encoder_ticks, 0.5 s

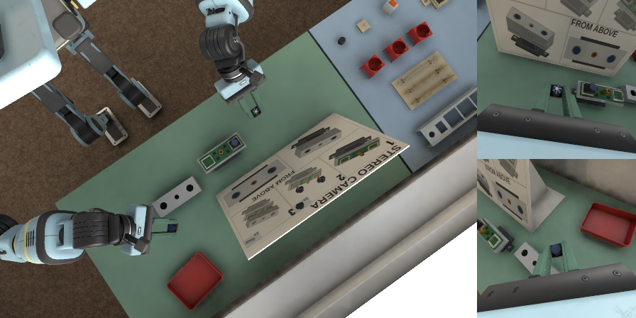R joints 95 19 -56 95 -129 74 17, 626 1 109, 48 47 -74, 70 -72 0, 21. L joints 77 77 -44 128 53 -64 -134, 535 359 113, 69 -7 -72, -10 -100 0, 23. Torso joints 330. Base. Camera 650 206 992, -5 4 -100, 65 76 0
3124,2264,1416,3134,581,2894,2245,21,2927,2928,1544,3500,2656,1322,524,23,330,0,0,2048

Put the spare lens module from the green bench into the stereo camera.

3161,2160,1390,3069,706,2878,2066,0,2927,2929,1544,3500,2656,1322,524,0,330,0,0,2048
